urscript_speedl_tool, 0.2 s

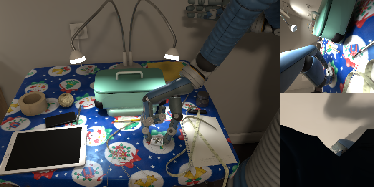R 233 328 1061, -99 -4 -12, -13 5 99, 154, tips 26 -17 196, 37 167 199, 7 168 200, -22 168 194. L 53 650 672, -13 79 -60, 98 0 -20, 21, tips 26 -43 197, 28 -108 199, 11 -71 104, -18 -68 92. Camera 674, -1 57 82, 100 1 0

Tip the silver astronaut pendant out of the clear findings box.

speedl(in_tool([0.000, 0.000, 0.000, 0.00, 0.00, 0.00]), a=5) # right
rq_move(0) # right
set_thumb([0.000, 0.000, 0.000]) # right
set_index([0.000, 0.000, 0.000]) # right
set_middle([0.000, 0.000, 0.000]) # right
set_ring([0.000, 0.000, 0.000]) # right
speedl(in_tool([-0.009, 0.002, -0.024, 0.01, 0.02, 0.00]), a=5) # left
rq_move(246) # left
set_thumb([0.000, 0.000, 0.000]) # left
set_index([0.000, 0.000, 0.000]) # left
set_middle([0.000, 0.000, 0.000]) # left
set_ring([0.000, 0.000, 0.000]) # left
